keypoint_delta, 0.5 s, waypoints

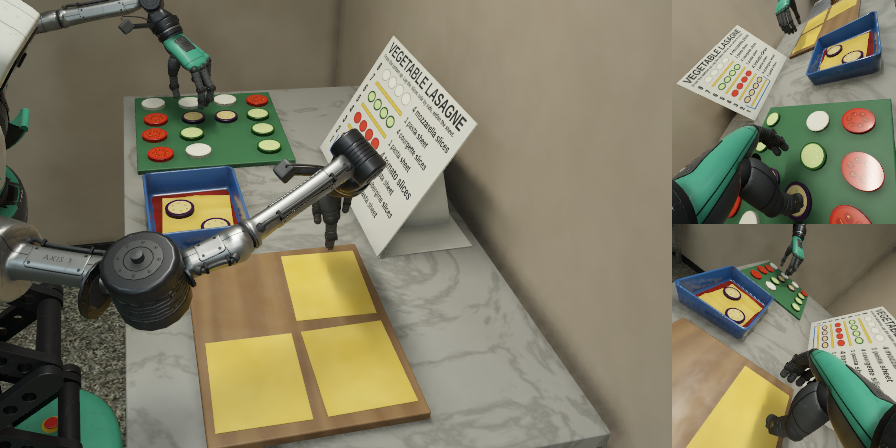R 24 663 931, 0 100 0, -22 0 98, 56, tips 15 11 124, 21 82 125, 4 82 125, -13 83 122, -28 84 109. L -292 683 1450, 1 100 -1, -86 1 51, 63, tips 15 -8 125, 24 -86 126, 7 -86 126, -10 -41 66, -22 -39 60. Base. Camera 771, 4 57 82, 100 -6 0

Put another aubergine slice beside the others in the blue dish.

R500500500t500500500i500500500m500499500r500500500 L496547540497500503504501498t500500500i500500500m500500500r500500499l500500499 B500500500
